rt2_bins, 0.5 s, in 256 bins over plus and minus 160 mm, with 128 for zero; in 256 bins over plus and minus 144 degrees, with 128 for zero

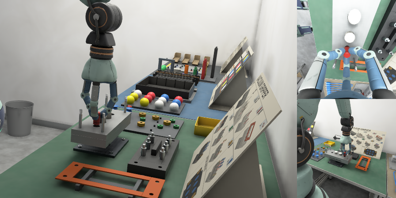R 378 -90 115, -1 0 -100, 85 -52 0, 12, tips 0 -12 146, 12 7 146, -13 8 146. Base. Camera 529 -1017 401, -2 97 -24, 99 4 10

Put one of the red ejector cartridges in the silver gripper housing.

0 128 127 120 128 128 128 255 128 128 128 128 128 128 128 128 128 128 128 128
